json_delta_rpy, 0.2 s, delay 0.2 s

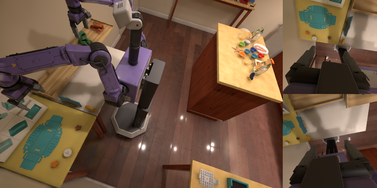R 420 -55 1308, 0 0 -100, 0 -100 0, 94. L 397 433 1262, 0 0 -100, 0 -100 0, 94. Base. Camera -105 562 1865, 4 -50 -86, -94 -31 13

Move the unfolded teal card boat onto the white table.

{"right": {"position": {"x": -0.1, "y": 0.6, "z": -0.2}}, "base": {"forward": 0.8, "left": 0.0, "turn_left": -2.5}}
